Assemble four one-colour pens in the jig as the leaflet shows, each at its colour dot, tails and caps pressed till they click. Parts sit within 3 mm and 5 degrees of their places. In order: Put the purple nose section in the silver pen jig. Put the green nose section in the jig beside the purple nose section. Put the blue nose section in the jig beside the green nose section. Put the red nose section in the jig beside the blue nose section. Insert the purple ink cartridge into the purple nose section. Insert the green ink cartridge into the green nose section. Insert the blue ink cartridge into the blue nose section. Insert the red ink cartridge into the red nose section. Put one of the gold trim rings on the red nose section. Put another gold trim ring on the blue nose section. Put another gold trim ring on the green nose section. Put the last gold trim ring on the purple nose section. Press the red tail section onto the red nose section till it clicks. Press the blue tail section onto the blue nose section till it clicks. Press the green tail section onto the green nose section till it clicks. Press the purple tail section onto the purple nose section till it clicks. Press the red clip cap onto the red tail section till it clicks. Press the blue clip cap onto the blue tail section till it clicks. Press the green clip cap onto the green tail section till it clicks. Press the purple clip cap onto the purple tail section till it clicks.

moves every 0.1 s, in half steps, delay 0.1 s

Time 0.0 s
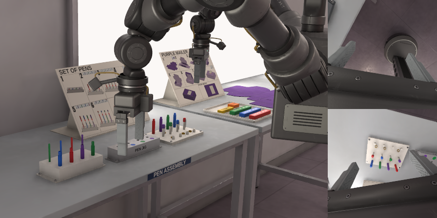C515 R536594725500600500474500403110e594499729 L482594515500600500526500597110e524499475

hold
R500496500 L500496500
R500486500e500488500 L500486500e500486500
R500474500e500472500 L500474500e500472500
R500460500e500460500 L500460500e500460500
R502450498e502454498 L502450500e502454500
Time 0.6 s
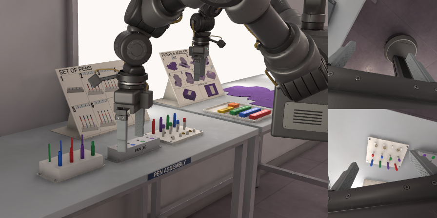C515 R536592725500600500474500403110e594496729 L482591515500600500526500597110e524496476

R502446498e502452498 L500446500e504452501
R500448500e502452498 L500448500e504452501
R500456500e500456500 L500456498e500456500
R500458500e500456500 L500458500e500456500
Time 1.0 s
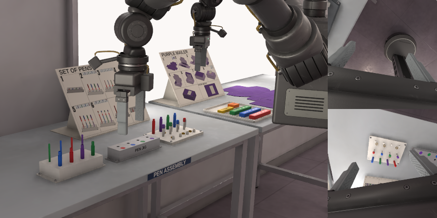C515 R537580725500600500474500403110e594485729 L482580515500600500526500597110e525484476

R500458500e500456500 L500456500e500456500
R500454500e500456500 L500454500e500456500
R500454500e500456500 L500456500e500456500
R500456500e500456500 L500456500e500456500
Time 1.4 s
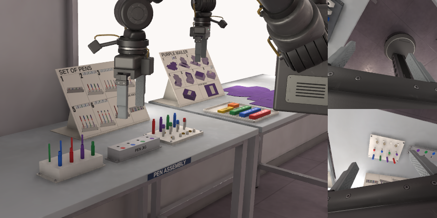C515 R536571725500600500474500403110e595476729 L482571515500600500526500597110e525475476

R500458500e500458500 L500458500e500458500
R500460500e500458500 L500460500e500458500
R500462500e500460500 L500462500e498460500
R500460500e500458500 L502458500e500458500
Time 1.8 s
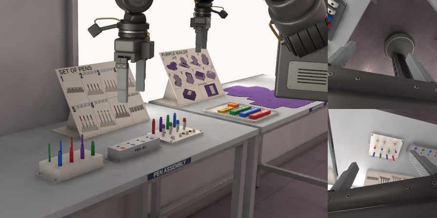C515 R536563725500600500474500403110e594467729 L482563515500600500526500597110e525467476

R500458500e500458502 L500458500e500458498
R500464500e497460503 L500466500e496462499
R502478500e497472503 L500480500e494474499
hold
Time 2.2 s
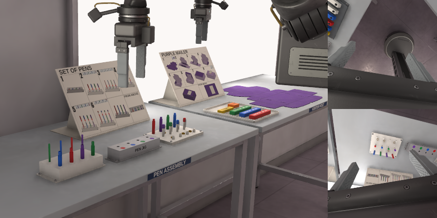C515 R536555725500600500474500403110e594460729 L482555515500600500526500597110e524460476

R500500500
hold
hold
hold
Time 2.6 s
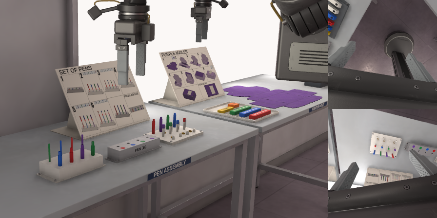C515 R536555725500600500474500403110e594460729 L482555515500600500526500597110e524460476

hold
B502500506
R500500500 B506500517
B511500533
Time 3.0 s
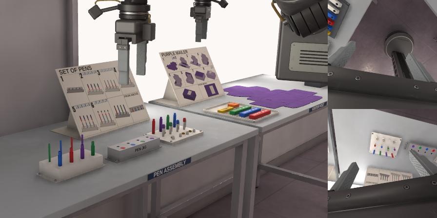C515 R535555725500600500475500403110e593459729 L483555514500600500525500597110e524460475

R493500496 L497502495 B516501547
B520501559
B523501567
L499502496 B525502572
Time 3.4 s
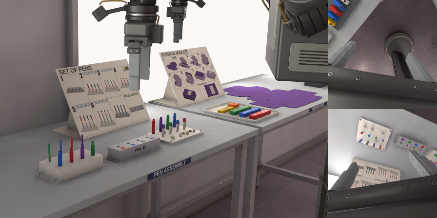C515 R509555713500600500489500401110e569459727 L488555497500600500511500599110e533460466

R500498498 B526502578
L504498499 B526502576
B525502572
R502500500 L502500498 B524502568
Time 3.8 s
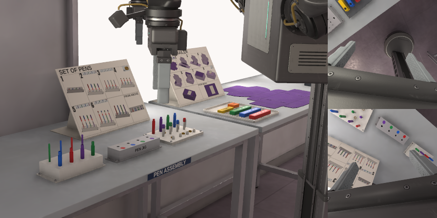C515 R473555688500600500511500401110e530459715 L500555473500600500489500599110e551460453

B520501558
L500500500 B516501545
R505498505 B511501533
L503496507 B507500519
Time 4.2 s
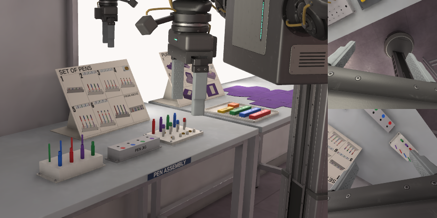C515 R449555664500600500528500404110e497459698 L512555456500600500472500596110e569460445

hold
R505500507 L501496506
hold
hold
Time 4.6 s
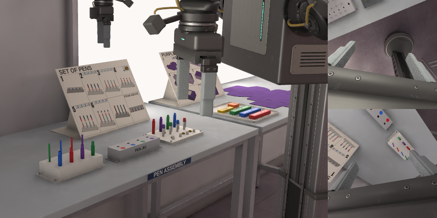C515 R449555664500600500529500404110e496460698 L513555457500600500471500596110e569459445

hold
hold
R500500500
R502500511
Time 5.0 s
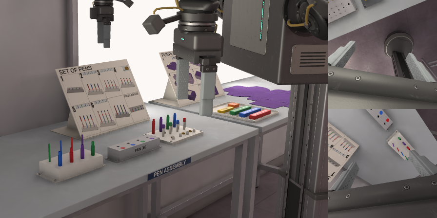C515 R449555664500600500529500404110e496460698 L513555456500600500471500596110e569459445

R500498527498502502500
R501498543497502505500
R502500560494502507500e537512545
R507506571492502507500e546516553
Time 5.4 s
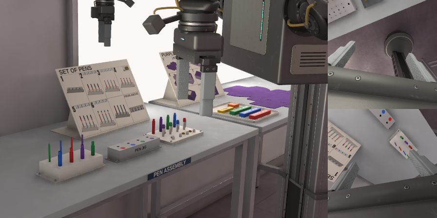C515 R449555670498600498528499404110e498461701 L513555456500600500471500596110e569459445

R511512580490504506500e552528560
R519522584490502506500e557542567
R523536583489500506500e560556572
R529550576485496505500e558568572
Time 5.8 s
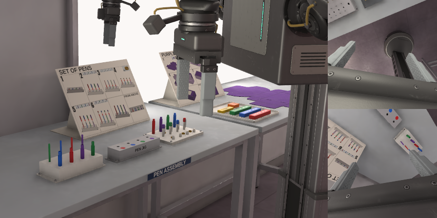C515 R452559688493599490527492404110e512469717 L513555456500600500471500596110e569460445

R530566560483492504500e551580566
R532580540483488504500e543592558
R531592517481484502500e532602550
R526598493481478502500e516608538
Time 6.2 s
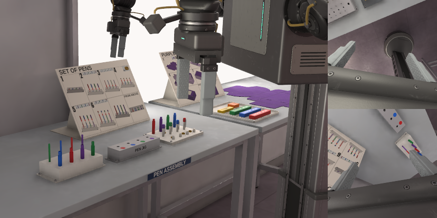C515 R458572697491597478533482407110e519482727 L513555457500600500471500596110e569460445

R520598474481474502500e504610528
R516596454483470504500e496608518
R509590439483468504500e482604506
R505578429485466505500
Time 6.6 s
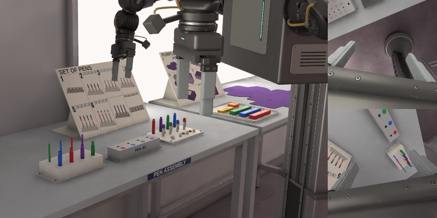C515 R462592690495593464550471418110e521504733 L513555457500600500471500596110e569459445

R502568425487466505500
R501556429489468506500e464562486
R500544434490470506500
R496532444492474507500
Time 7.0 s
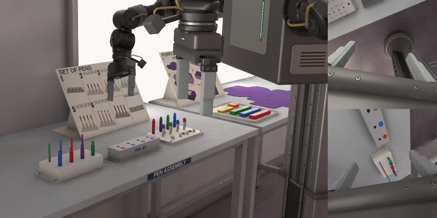C515 R462606674502589454570467437110e513523730 L513555457500600500471500596110e569459445

R501526457495480503500
R500516471497486503500
R499506485500492502500
hold
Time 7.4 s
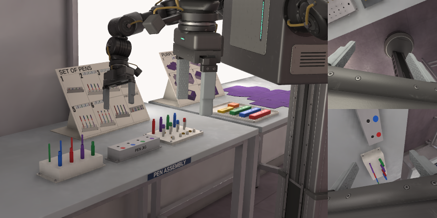C515 R462610668505588453578467446110e510528728 L513555457500600500471500596110e569459445

hold
hold
R500500498
R499504494500498500500e495498497
R500508482498492502500e487502493
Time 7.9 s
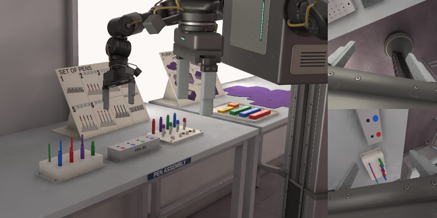C515 R462610667505588453578467447110e509528728 L513555457500600500471500596110e569459445

R497514467497484505500e478510487
R496520452497474505500e468526477
R493522439496466507500e456528468
R491524427497460512500e443526459
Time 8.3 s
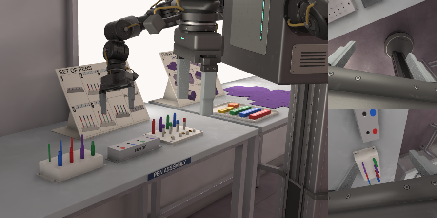C515 R461613660509587452585468458110e505530725 L513555457500600500471500596110e569459445

R487522417499454514500e433522449
R484518411500446518500e423512439
R482512414504440521500e417502429
R476506421508436522500e418490423
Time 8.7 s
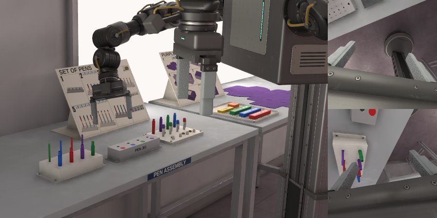C515 R458617642516589457598480495110e489535712 L513555457500600500471500596110e569459445

R472498429511432525500e414476414
R466490441515434526500e420460413
R458482456519436527500e430446415
R453476470521438527500e436434415
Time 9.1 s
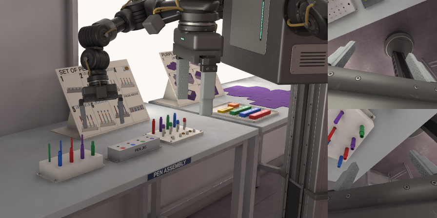C515 R452616630517594471594494534110e476531699 L513555456500600500471500596110e569459445

R450470483521444525500e451428424
R450466493521450525500e461432434
R453466500522458521500e470438440
R458468505519468518500e480444449
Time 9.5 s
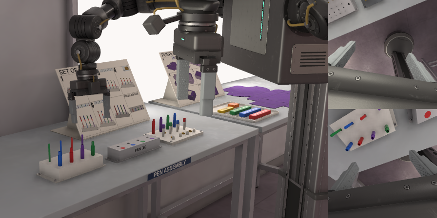C515 R441610627506599492572501569110e464514681 L513555456500600500471500596110e569460445

R468474507515478514500
R478482506510486508500
R491492502505492503500
hold
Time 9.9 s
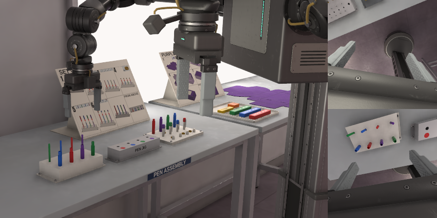C515 R436606628500600500564500577110e462509676 L513555456500600500471500596110e569459444

hold
R500514500500502500460
R500530500500502500460
R500540500500500500460
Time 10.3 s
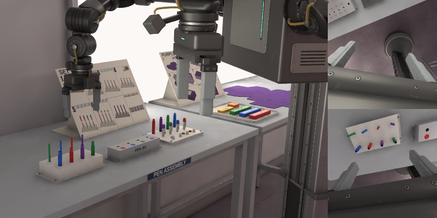C515 R436608628500600500564500577103e462510675 L513555457500600500471500596110e569459444

R500542500500500500460
R500542498500500500460
R500542500500500500460
R500540500500500502466
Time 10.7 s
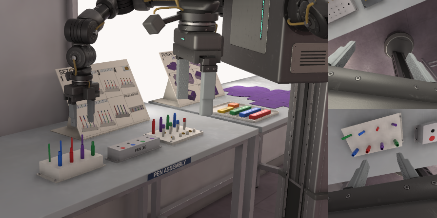C515 R436617628500600500564499577046e461516673 L513555456500600500471500596110e569459444

R500540500
R500542500e498524491
R498542500e498522489
R500542500e498526489
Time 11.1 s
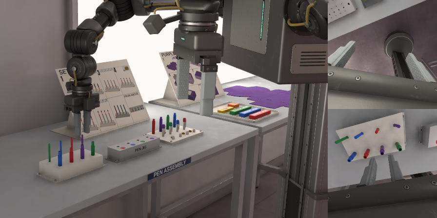C515 R436625628500600500564500577026e461521671 L513555457500600500471500596110e569460445

R498540498e499526487
R500548500e499530485
R500552500
R502550502
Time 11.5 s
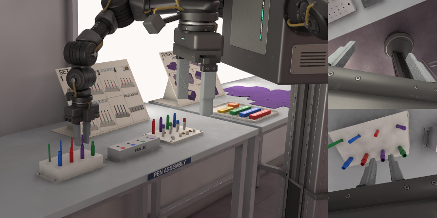C515 R436633628500600500564500577026e461525669 L513555456500600500471500596110e569459445

R502542500
R500524500
R500508500
hold
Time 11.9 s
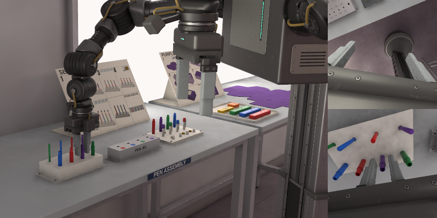C515 R436640628500600500564500577026e461531667 L513555457500600500471500596110e569459445

hold
hold
R500500500500500500474
hold
hold
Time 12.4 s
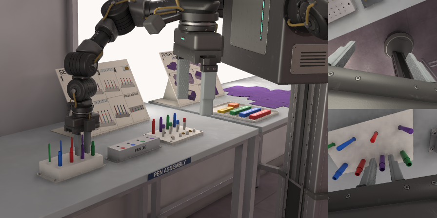C515 R436640628500600500564500577017e461531667 L513555456500600500471500596110e569459445

hold
hold
hold
R500488500
R500470500
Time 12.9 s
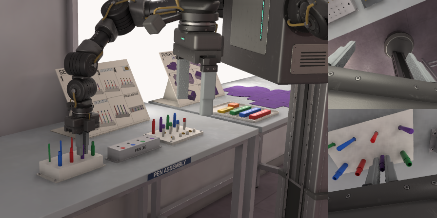C515 R436640628500600500564500577011e461531667 L513555456500600500471500596110e569459445

R500448500
R500434500
R505420507
R514410519e506436538
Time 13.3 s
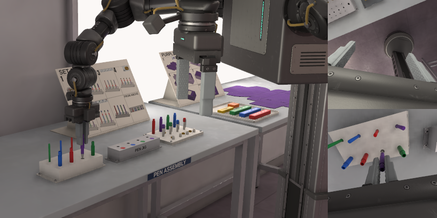C515 R436630628499600500564501577011e461525670 L513555457500600500471500596110e569459445

R534424542
R557456569
R573486589
R577498596
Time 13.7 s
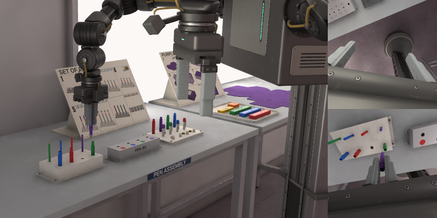C515 R446617640499600500564500577011e467515687 L513555456500600500471500596110e569460445

R576500596
R576502594
R576500592e572498591
R577500590e585506592
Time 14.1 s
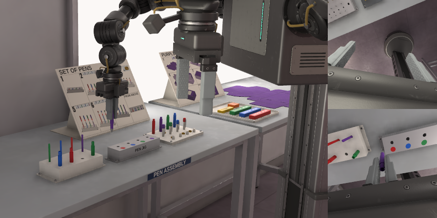C515 R461617659499600500564501577011e481515707 L513555457500600500471500596110e569460445

R576500592e595512590
R576500596
R577500596
R576502594
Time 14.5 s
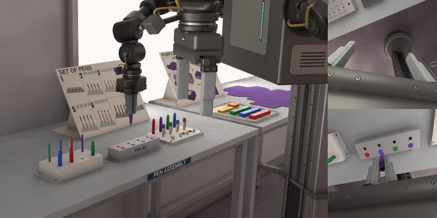C515 R476617678499600500564500577011e501517724 L513555457500600500471500596110e569460445

R567520580
R547550557
R528568533
R511564517
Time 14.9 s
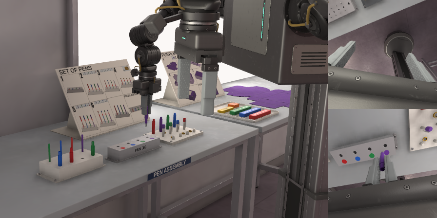C515 R486623690500600500564500577011e515519731 L513555457500600500471500596110e569460445

R501542504
hold
hold
hold
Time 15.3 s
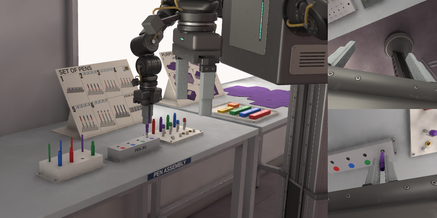C515 R487631691500600500564500577011e513520730 L512555457500600500471500596110e569460445

hold
R500508498
R498518500498502498500
R498526500
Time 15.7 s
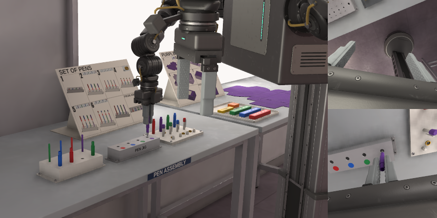C515 R487632691500600500564500577011e512521730 L513555457500600500471500596110e569459445

R500528500500500500500
R500526500
R502524500e493514494
R502520500e495514495
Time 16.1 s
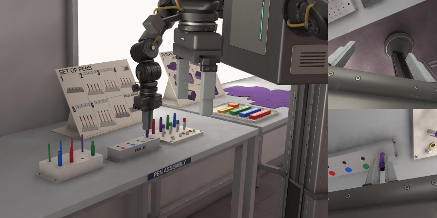C515 R487637691500600500564500577011e509522728 L513555457500600500471500596110e569460445

R500516500e497510497
R500510500e497506497
R500506500
hold
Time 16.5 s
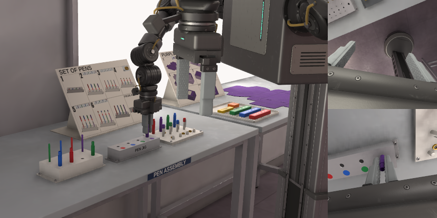C515 R487640691500600500564500577011e508525728 L513555457500600500471500596110e569459445

hold
R500500500500500500515
hold
hold
hold
